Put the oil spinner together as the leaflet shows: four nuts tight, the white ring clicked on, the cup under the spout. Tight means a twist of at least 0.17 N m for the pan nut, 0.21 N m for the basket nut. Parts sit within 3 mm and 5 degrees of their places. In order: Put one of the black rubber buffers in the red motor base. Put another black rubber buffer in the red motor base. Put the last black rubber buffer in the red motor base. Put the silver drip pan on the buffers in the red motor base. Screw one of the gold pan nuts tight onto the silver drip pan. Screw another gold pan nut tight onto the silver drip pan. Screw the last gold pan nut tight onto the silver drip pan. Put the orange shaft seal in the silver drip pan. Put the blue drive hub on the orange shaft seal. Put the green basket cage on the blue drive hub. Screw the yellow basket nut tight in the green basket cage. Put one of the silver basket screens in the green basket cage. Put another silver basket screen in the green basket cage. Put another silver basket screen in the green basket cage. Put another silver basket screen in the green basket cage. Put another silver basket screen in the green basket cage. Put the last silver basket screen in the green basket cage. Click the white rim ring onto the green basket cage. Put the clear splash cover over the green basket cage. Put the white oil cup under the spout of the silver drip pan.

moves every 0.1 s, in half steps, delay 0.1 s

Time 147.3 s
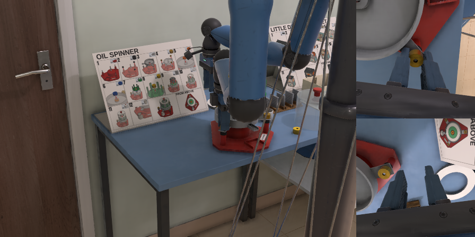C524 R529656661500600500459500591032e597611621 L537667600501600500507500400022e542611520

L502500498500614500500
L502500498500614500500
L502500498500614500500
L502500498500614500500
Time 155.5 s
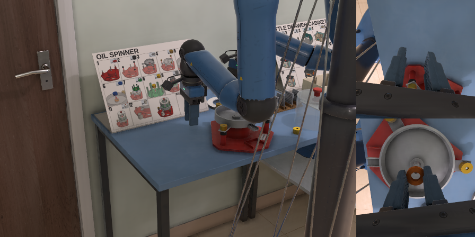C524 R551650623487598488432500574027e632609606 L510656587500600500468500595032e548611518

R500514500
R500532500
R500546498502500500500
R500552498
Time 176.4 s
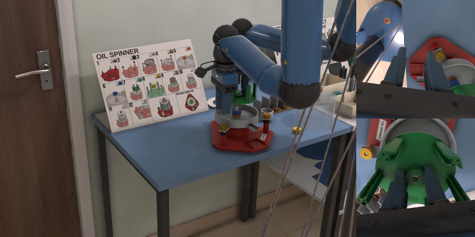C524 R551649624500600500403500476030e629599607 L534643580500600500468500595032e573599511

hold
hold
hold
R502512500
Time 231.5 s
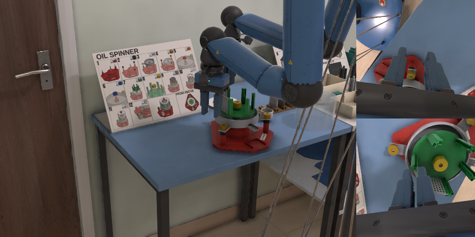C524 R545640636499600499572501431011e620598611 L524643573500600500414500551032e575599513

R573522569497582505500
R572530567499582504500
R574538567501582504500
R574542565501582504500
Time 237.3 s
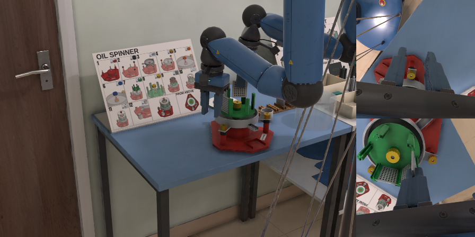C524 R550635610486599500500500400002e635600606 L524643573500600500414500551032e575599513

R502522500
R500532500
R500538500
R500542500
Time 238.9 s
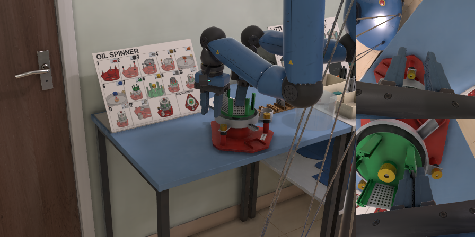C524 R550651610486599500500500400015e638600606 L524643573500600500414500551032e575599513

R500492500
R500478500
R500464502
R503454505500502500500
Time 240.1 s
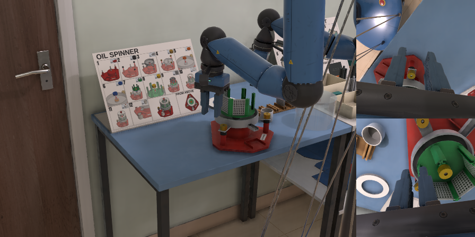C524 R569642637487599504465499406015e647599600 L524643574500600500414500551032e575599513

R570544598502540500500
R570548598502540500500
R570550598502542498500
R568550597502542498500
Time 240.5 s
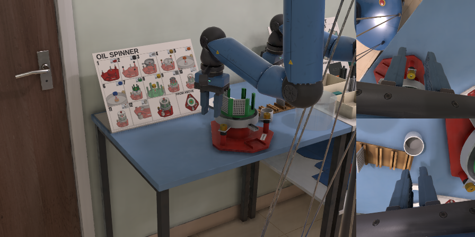C524 R584652658489599508438499422015e645599595 L524643573500600500414500551032e575599513

R565550591502538500500
R560546584504534499500
R548536566504528497500
R531524543502520498500
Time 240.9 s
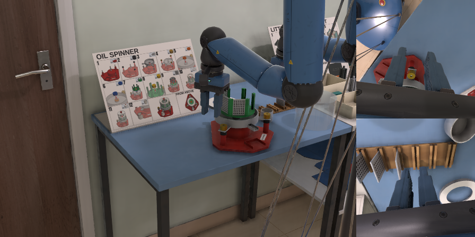C524 R598662678492599511418499443015e639600600 L524643574500600500414500551032e575599513

R517512523502510500500
R506504511
hold
R500500500
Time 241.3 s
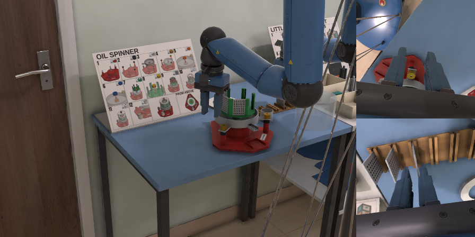C524 R603666684493599512413500451015e637600603 L524643574500600500414500551032e575599513

hold
R500506500
R500514500
R500522498
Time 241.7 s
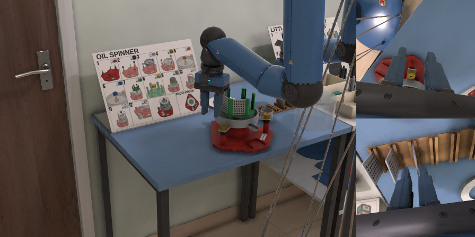C524 R603667684493599512413500450015e637600603 L524643573500600500414500551032e575599513

R500532498
R500534498
R500526500
R502516500
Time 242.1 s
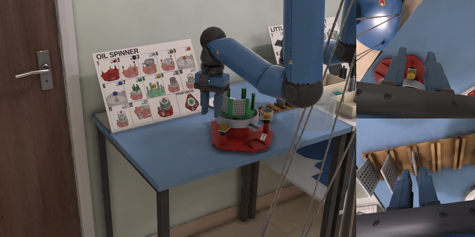C524 R603673684493599512413500450015e637600604 L524643573500600500414500551032e575599513

hold
hold
R500500500500502500485
hold
hold
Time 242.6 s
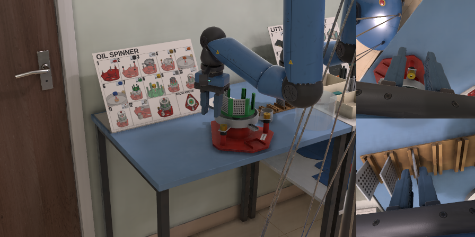C524 R603675684493599512413500451015e637600604 L524643573500600500414500551032e575599513

hold
hold
hold
hold
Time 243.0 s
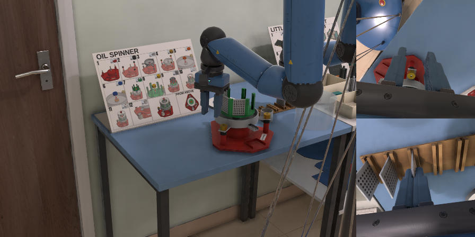C524 R603675684493599512413500451003e636600604 L524643573500600500414500551032e575599513

hold
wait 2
R500484500
R497468496500498500500
R485456487500492500500
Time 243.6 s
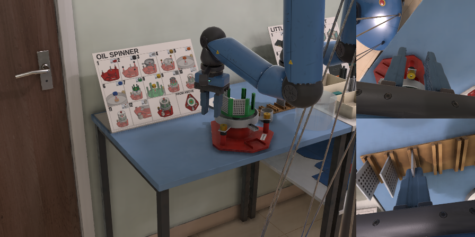C524 R603674684493599512413500451002e637600604 L524643574500600500414500551032e575599513

R469448476500482500500
R443440458500470500500
R423436440500458500500
R413436430500452502500
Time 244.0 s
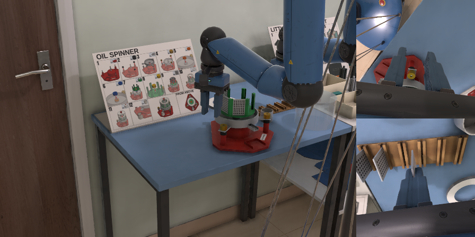C524 R596662678492599512420501440002e638600601 L524643573500600500414500551032e575599513

R410438426498450502500
R409442422498448502500
R409444420498448502500
R410446416498448500500
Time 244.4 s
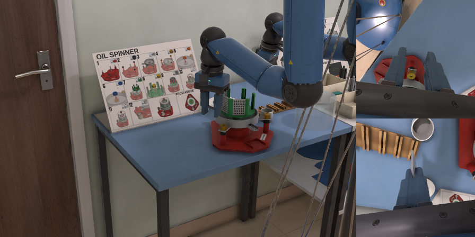C524 R576649662488599509448501415002e640600601 L524643573500600500414500551032e575599513

R412450416498448498500
R419456418498452498500
R430464424498458500500
R450476443498468500500
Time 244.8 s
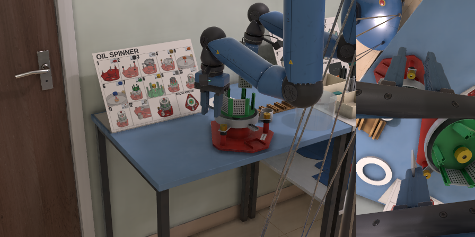C524 R558638644487599504483501401002e634600606 L524643574500600500414500551032e575599513

R469486465498480500500
R485492485
hold
R500500500
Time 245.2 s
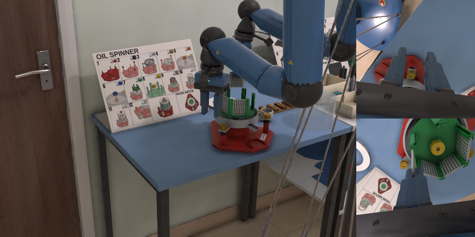C524 R550634635486599500499500400002e630600608 L524643573500600500414500551032e575599513

hold
R500498500
R500490500
R500484500
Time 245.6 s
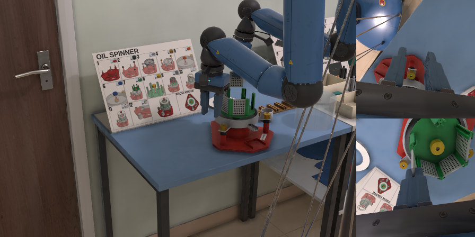C524 R550634635486599500499500400002e630600608 L524643573500600500414500551032e575599513

R500494500
R502508500
R502510500
hold
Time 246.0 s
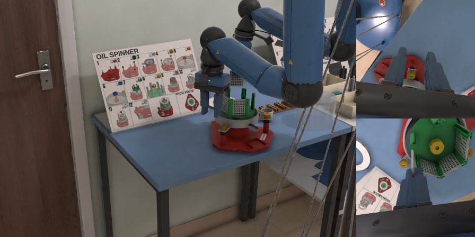C524 R550633635486599500499500400002e629600608 L524643573500600500414500551032e575599513

hold
hold
R500506500
R498512500
R500518500
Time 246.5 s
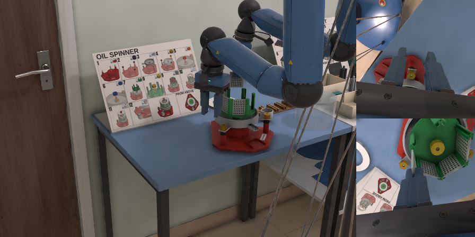C524 R550635635486599500499500400002e630600608 L524643573500600500414500551032e575599513

R500522500
R500532498
R500538498
R500542500
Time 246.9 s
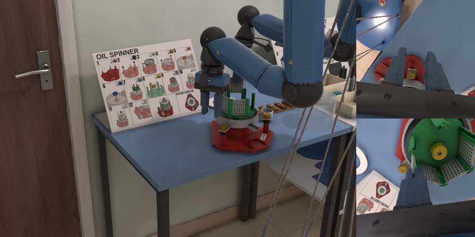C524 R550641635486599500499500400002e631600608 L524643573500600500414500551032e575599513

R500542500
R500534500
R500526500
R500514500
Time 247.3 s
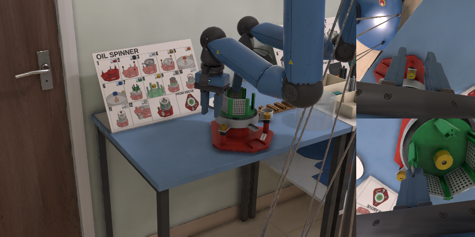C524 R550649635486599500499500400002e632600607 L524643573500600500414500551032e575599513

R500504500
hold
hold
R500502500498500500514
R500502500498500500509
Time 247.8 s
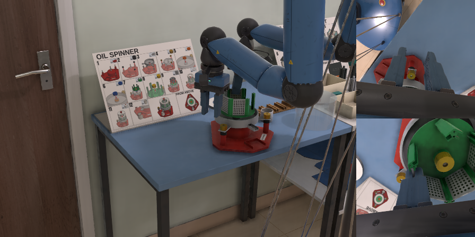C524 R550650635486599500499500400002e633600607 L524643573500600500414500551032e575599513

hold
hold
hold
hold
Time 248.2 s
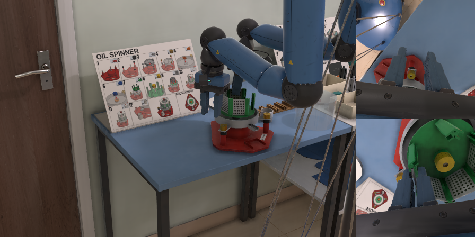C524 R550650635486599500499500400011e632600607 L524643573500600500414500551032e575599513

R500492500
R500478500
R500464500
R500450500
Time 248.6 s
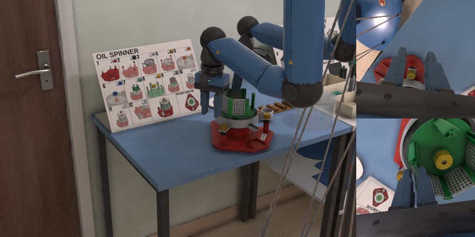C524 R550647635486599500499500400011e632600607 L524643573500600500414500551032e575599513

R508454509500504500500
R523474522500512500500
R542496538500522500504
R564512557500530498500
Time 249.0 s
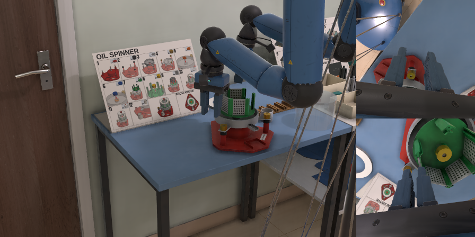C524 R553640639486599501493500400011e632600607 L524643573500600500414500551032e575599513

R579524570500538498500
R587532577502542500500
R589536576502544500500
R589540576502544500500
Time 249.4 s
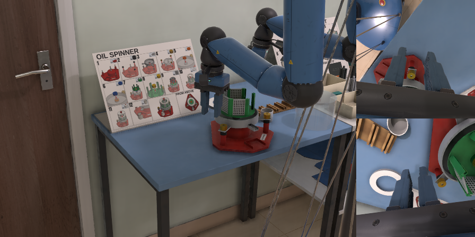C524 R571645654487599504465499406015e640600603 L524643574500600500414500551032e575599513

R589542576502544500500
R589544576502544498500
R589546576502544498500
R589546576502544500500
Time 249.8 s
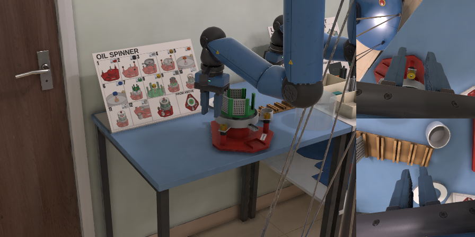C524 R590655671489599508436499423015e641599599 L524643573500600500414500551032e575599513

R585544571502540500500
R576540564502536498500
R559530551502530498500
R539520533502520498500
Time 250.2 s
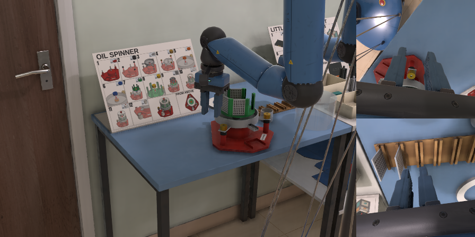C524 R608664685492599511417499445015e637600602 L524643573500600500414500551032e575599513

R522510518502510498500
R509504506500504500500
R500500502
hold
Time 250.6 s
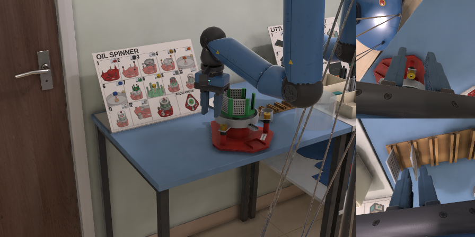C524 R612666688493599511413499451015e636600605 L524643573500600500414500551032e575599513

hold
hold
R500508500
R500518500
R500528500
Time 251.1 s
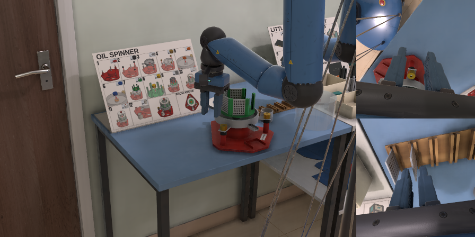C524 R612667688493599512413500451015e636600605 L524643573500600500414500551032e575599513

R500534500
R500530500502500500500
R500522500
R500512498
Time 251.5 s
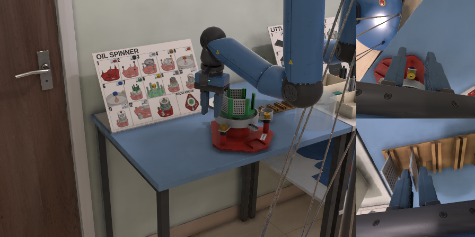C524 R612674689493599512413500451015e636600606 L524643574500600500414500551032e575599513

hold
hold
R500500500500500500485
hold
hold
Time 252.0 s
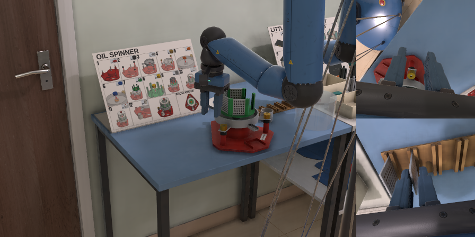C524 R612675688493599512413500451015e636600606 L524643573500600500414500551032e575599513

hold
hold
hold
R500484500
R500468498
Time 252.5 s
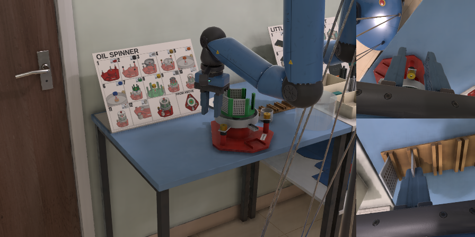C524 R612675689493599512413500451002e636600606 L524643573500600500414500551032e575599513

R493454487500492500500
R483442475500480500500
R467430456500464500500
R453422438500448500500
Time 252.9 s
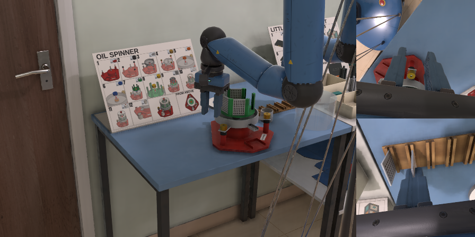C524 R610665686492599512417500445002e637600602 L524643574500600500414500551032e575599513

R446424423500438500500
R440428416500432502500
R438434412498428502500
R435440409498424502500
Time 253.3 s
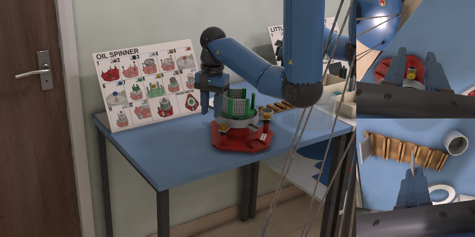C524 R598649670488599509448501414002e642599594 L524643573500600500414500551032e575599513

R435448407498422500500
R432454405498420500500
R431462401496420501500
R431468401496418501500
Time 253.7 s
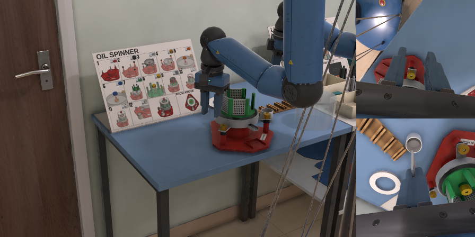C524 R584637650485599501504501400002e647598594 L524643573500600500414500551032e575599513

R432480403498416500500
R434492405498418500500
R440504412500426500500
R448510425500436500500
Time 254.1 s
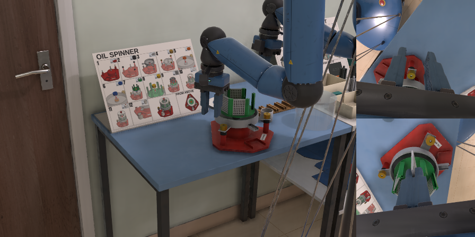C524 R570632629488599491561500421002e645599601 L524643573500600500414500551032e575599513

R463510446498452500500
R477508468498470500500
R489506486500486500500
hold
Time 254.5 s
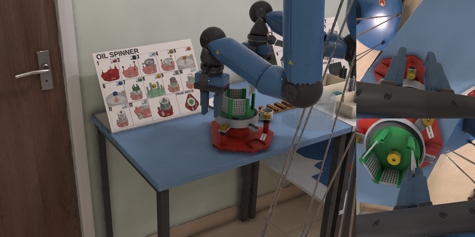C524 R561634617493599488586500448002e640600605 L524643573500600500414500551032e575599513

hold
hold
R500506498
R500514498
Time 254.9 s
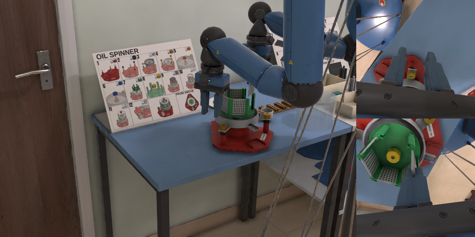C524 R561634616493599488586500450002e639600605 L524643573500600500414500551032e575599513

R500518500
R500522500
R500530500
R500538500
